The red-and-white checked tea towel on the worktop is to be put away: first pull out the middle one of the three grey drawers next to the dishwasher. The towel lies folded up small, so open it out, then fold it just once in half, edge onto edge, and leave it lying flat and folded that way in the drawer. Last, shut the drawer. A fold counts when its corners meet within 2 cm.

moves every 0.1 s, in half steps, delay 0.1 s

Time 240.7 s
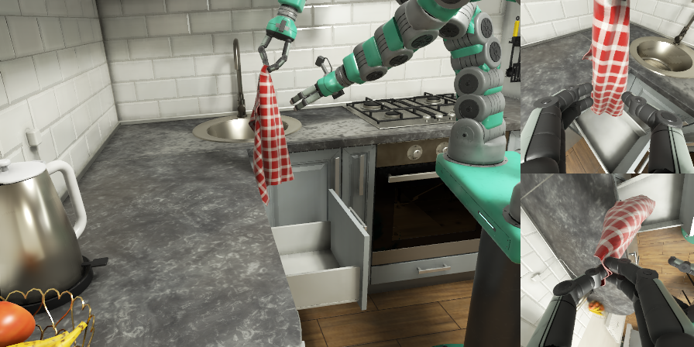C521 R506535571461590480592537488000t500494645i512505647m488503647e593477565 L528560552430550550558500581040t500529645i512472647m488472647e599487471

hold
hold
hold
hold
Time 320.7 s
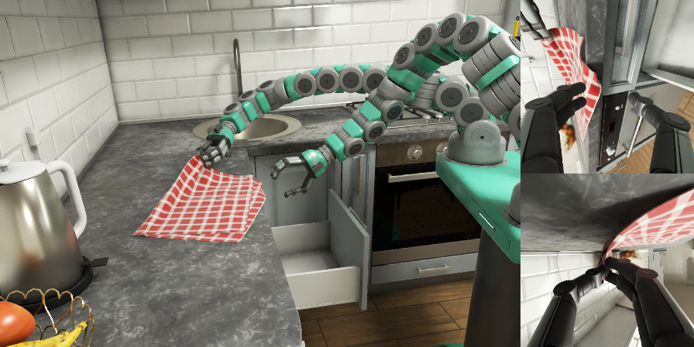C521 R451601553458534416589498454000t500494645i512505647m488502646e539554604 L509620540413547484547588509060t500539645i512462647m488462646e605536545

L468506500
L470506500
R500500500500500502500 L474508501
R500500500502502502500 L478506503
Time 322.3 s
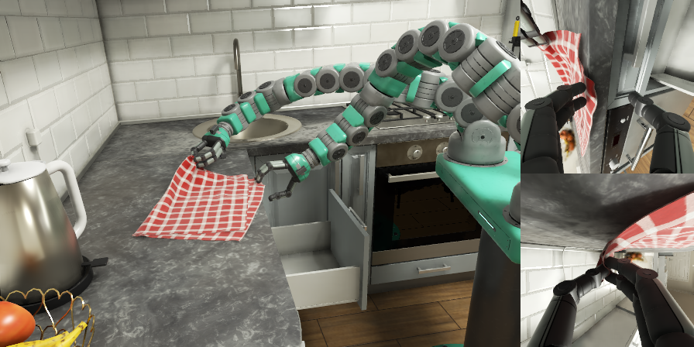C521 R445601551451534420587507451000t500494645i512505647m488503646e538554601 L498622541413547484546588509060t500539645i512462647m488462646e594538543

hold
R500500500
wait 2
L498500500
R498500498 L496500500
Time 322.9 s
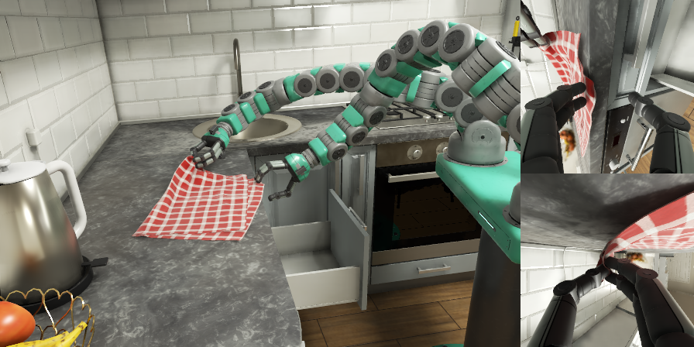C521 R445601551451534420586508450000t500494645i512505647m488503646e538554601 L498622541413547484546588509060t500539645i512462647m488462646e594538543

R494500498500502502500 L494500502
R494500498 L490500503
R494500498502502502500 L490500505
R492500496e500506502 L490500505
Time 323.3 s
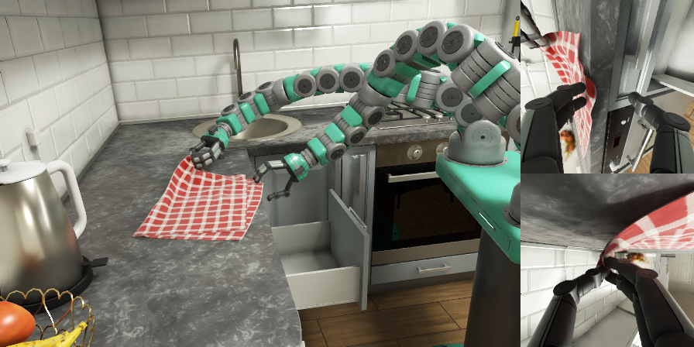C521 R444601551450534421586509450000t500494645i512505647m488503646e538554600 L497622541413547484546588509060t500539645i512462647m488462646e593538543

R492500496500502502500 L490500505
R494500498500502502500 L488500505
R494500500 L490502505
L494502502
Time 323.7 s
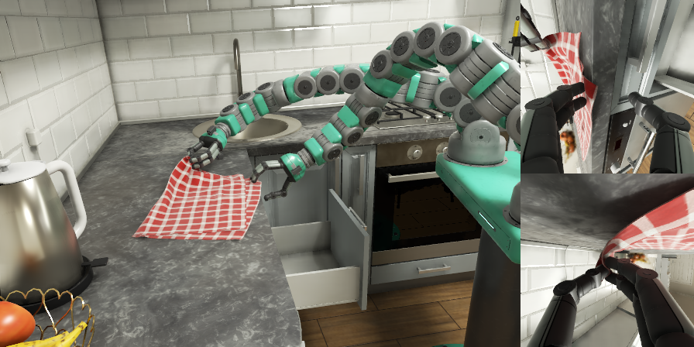C521 R443601550448534421585511449000t500494645i512505647m488503646e538555600 L494622542413547484546588509060t500539645i512462647m488462646e590538542

R498500500 L496504502
R498500498500500502500 L496504502
L498504500
hold
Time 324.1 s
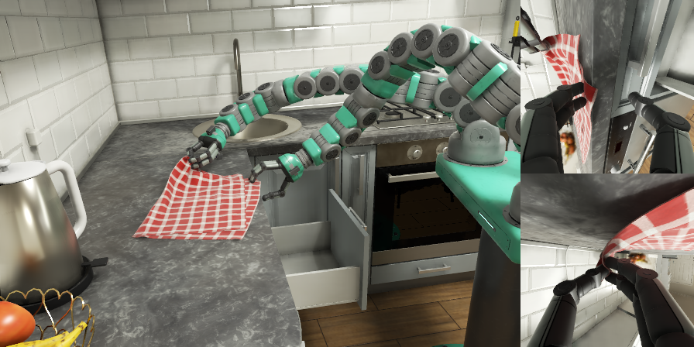C521 R442601550448534422585511449000t500494645i512505647m488503646e538556600 L493623543413547484546588509060t500539645i512462647m488462646e589539542

L500502500
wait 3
Rt500515493i500488494m500489495
Rt500499500i500503500m500505501
R502498502t500467504i500534503m500535504 Li500501500
Rt500445502i500552501m500553502
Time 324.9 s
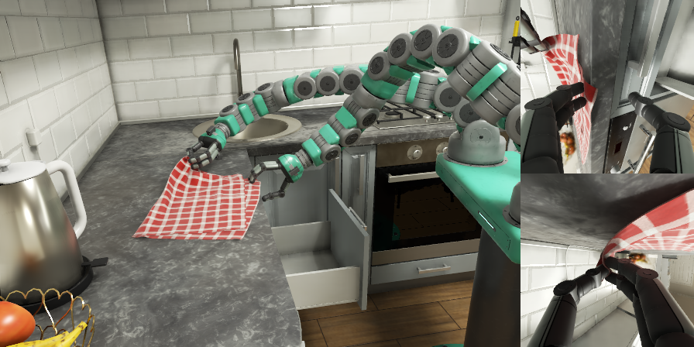C521 R442601550448534422585512449000t500493646i512508648m488506647e538556600 L493623543413547484546588509060t500539645i512461647m488462646e589539542

Rt500452500i500545499m500545500
Rt500470496i500531496m500532496
hold
Ri500507498
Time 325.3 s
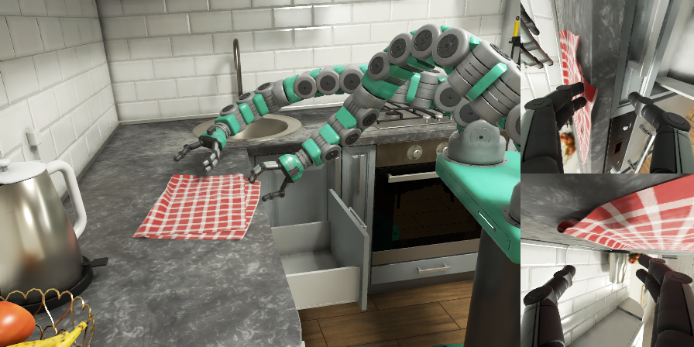C521 R442601550448534422585512449097t500441647i512556649m488554649e538555600 L493623543413547484546588509060t500539645i512461647m488462646e589539542

hold
hold
hold
hold
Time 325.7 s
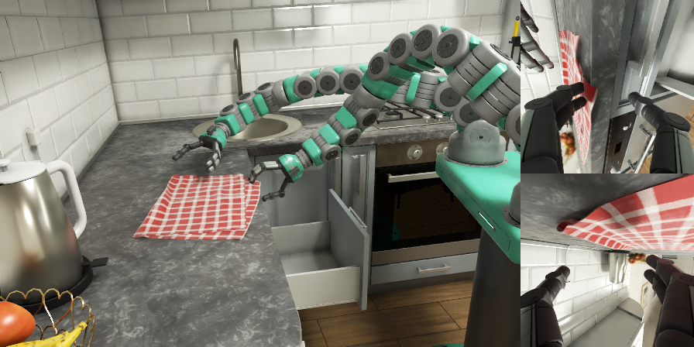C521 R442601550448534422585512449109t500436646i512563647m488562647e538555600 L493623543413547484546588509060t500539645i512461647m488462646e589539542

hold
R500500502 Li500502499
R502500504
R504498506 Li500502500
R507494510502500500500
R511488517504500502500
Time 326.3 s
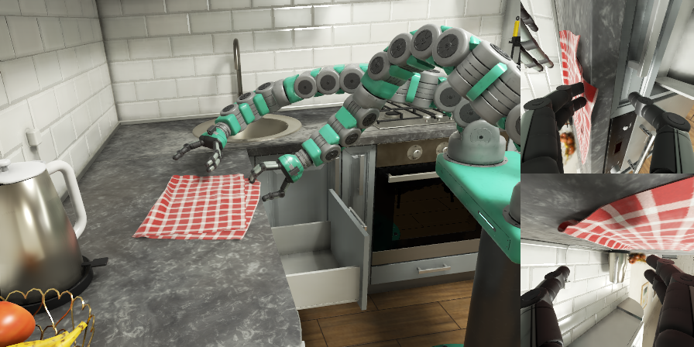C521 R443600551448534422585512449110t500436646i512563647m488562647e538555601 L493623543413547484546588509060t500539645i512462646m488462646e589539542

R517480525508498504500
R524474531512496505500
R528470530519494509500 L500500498500502500500
R532472526525494515500 L500494496500504500500
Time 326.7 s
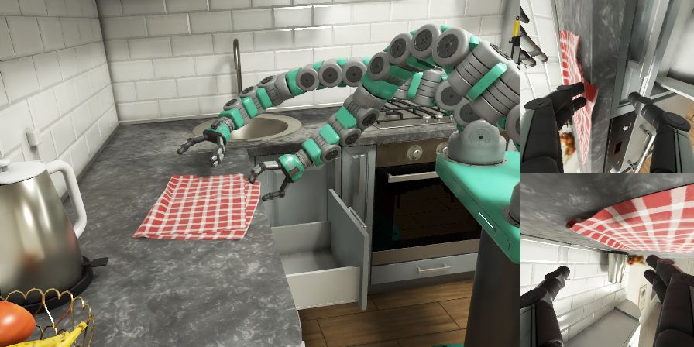C521 R446597556448537423585517450110t500436646i512563647m488563647e541548603 L493623543413547484546588509060t500539645i512462646m488462646e589539542

R535478522531492518500 L502490492500506498500
R537474520535492520500 L505486486500514496500i500501500
R535478518535492520500 L507482478502522496500i500499500
R527480512527492516500 L507482482502520496500
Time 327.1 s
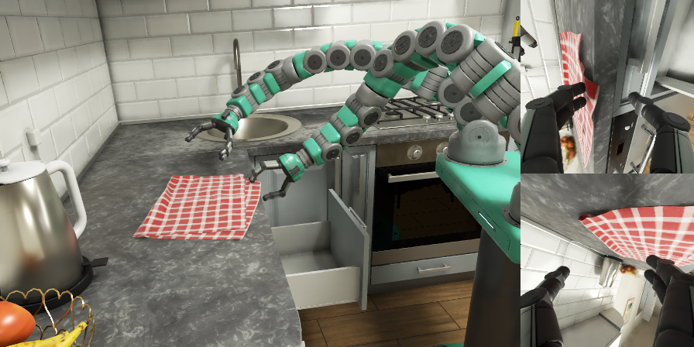C521 R453592561446546429584537460110t500436646i512563647m488563647e548533602 L494622541413548489548588506060t500539645i512463647m488462646e592538540

R521492509519494509500 L505492482500514494500e535510482
R514494507514496505500 L503494480500510494500e525510483
R512494505512498505500 L499492474498508496500e511500483
R512496503512498507500 L501494478498510498500e495486486
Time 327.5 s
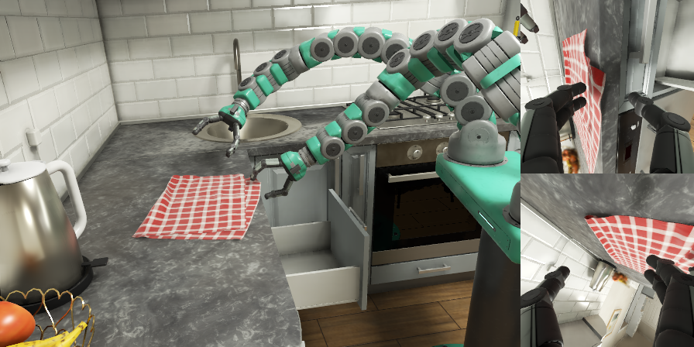C521 R458589564444551435581551471110t500436646i512563647m488563647e553525600 L495619537414551500551586500060t500539645i512462647m488462646e601540536

R516496503512496507500 L505496486500512496500e483472485
R522498505516494507500 L505498482500514494500e466456474
R530498504520494507500 L507498478500518492500e452446459
R534498504525492509500 L507498480500520492500e447448447
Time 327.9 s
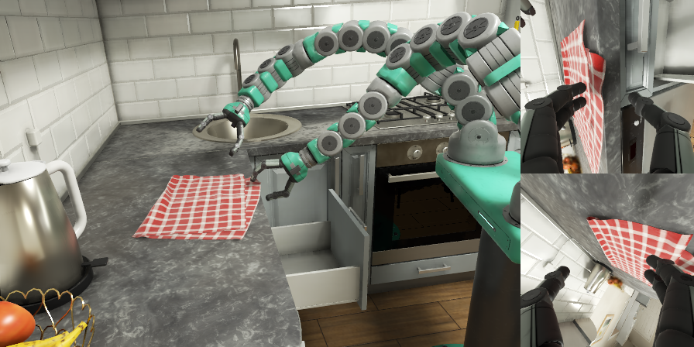C521 R463588565443555439578559480110t500436646i512563647m488563647e557518596 L496618532416554508554584494060t500539645i512462647m488462646e594531529

R542504504529490510500 L506502474498524492500e440452431
R552508505535490510500 L500504472498528492500e429454410
R558506505539488512500 L500508472497526490500e433462408
R562510504541486512500 L501506478500522492500e450474425
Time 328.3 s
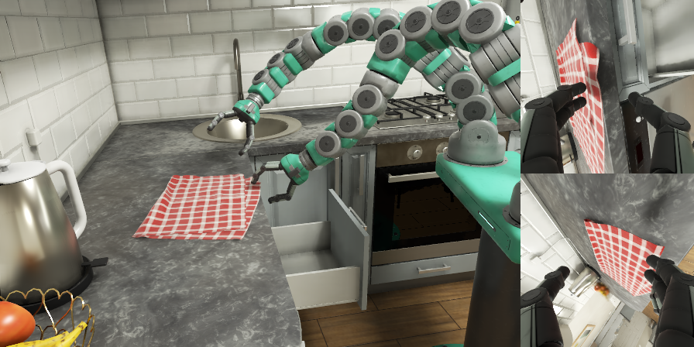C521 R471589567442562447574567496110t500436646i512563647m488563647e563511591 L497618528421559520557581485060t500539645i512462647m488462646e584523517

R556514505537488510500 L501504486500514496500e469486452
R550528499530490506500 Le487494477
R542542498526494504500
R534552492520496501500e507508476
